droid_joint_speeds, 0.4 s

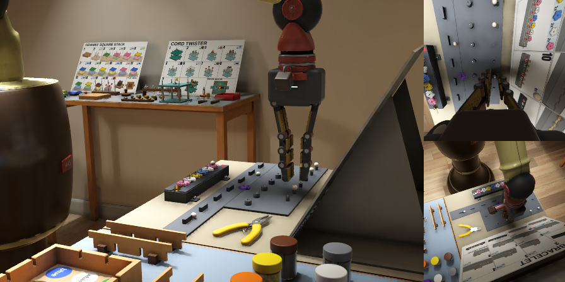R joints 16 41 29 65 0 44 -89, 704 -186 49, 0 0 -100, 96 -28 0, 15. Torso joints 255. Camera 636 -1063 287, -9 97 -21, 100 9 -2

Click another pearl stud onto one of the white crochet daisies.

[-0.01, 0.02, 0.00, -0.01, 0.00, -0.01, 0.01, 0.88, 0.000]
